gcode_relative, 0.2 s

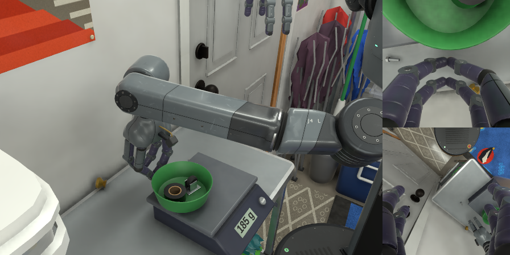R 427 -154 383, 0 0 -100, 0 100 0, 151, tips 22 -87 176, 22 87 176, -22 87 176, -22 -87 176. L 777 40 71, 6 -7 -100, 82 57 1, 0, tips 23 8 175, 22 -6 175, -22 -7 176, -22 7 176. Camera 780 714 636, -14 -82 -55, -99 17 0

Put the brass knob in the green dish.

T1 G91 G1 X-0.2 Y0.3 Z0.1
T2 G91 G1 X22.8 Y-1.6 Z0.1 A-2.7 B-1.8 C7.5 S24.6
T2 M100 (thumb) 0.0 18.9 3.6
T2 M100 (index) 0.0 -23.8 5.3
T2 M100 (middle) 0.0 -24.0 4.6
T2 M100 (ring) 0.0 23.6 4.5
